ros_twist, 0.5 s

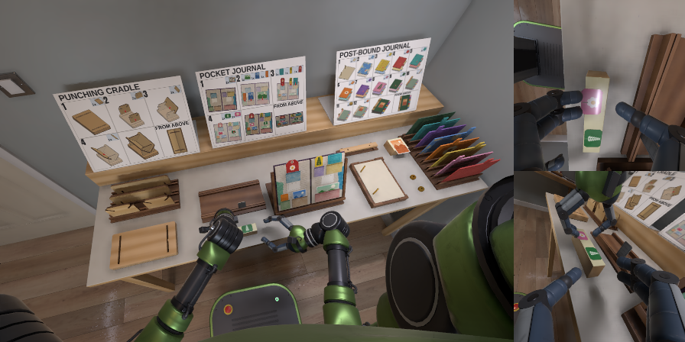R 347 -96 885, 50 81 -29, 81 -33 48, 50, tips 0 -34 145, 12 33 147, -12 33 146. L 374 43 861, 5 0 -100, 100 6 5, 41, tips 0 29 130, 12 -29 131, -12 -29 131. Base. Camera 99 -13 1704, 52 -9 -85, -18 -98 0

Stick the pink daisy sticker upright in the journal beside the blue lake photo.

right_twist: {linear: {x: 0.000, y: 0.000, z: 0.000}, angular: {x: 0.00, y: 0.00, z: 0.00}}
right_gripper: {position: 0.050}
right_thumb: {thumb_x: 0.000, thumb_y: 0.000, thumb_z: 0.000}
right_index: {index_x: 0.000, index_y: 0.000, index_z: 0.000}
right_middle: {middle_x: 0.000, middle_y: 0.000, middle_z: 0.000}
left_twist: {linear: {x: 0.004, y: 0.001, z: -0.001}, angular: {x: 0.00, y: 0.00, z: 0.00}}
left_gripper: {position: 0.041}
left_thumb: {thumb_x: 0.000, thumb_y: 0.000, thumb_z: 0.000}
left_index: {index_x: 0.000, index_y: 0.000, index_z: 0.000}
left_middle: {middle_x: 0.000, middle_y: 0.000, middle_z: 0.000}
cmd_vel: {linear: {x: 0.000, y: 0.000}, angular: {z: 0.000}}
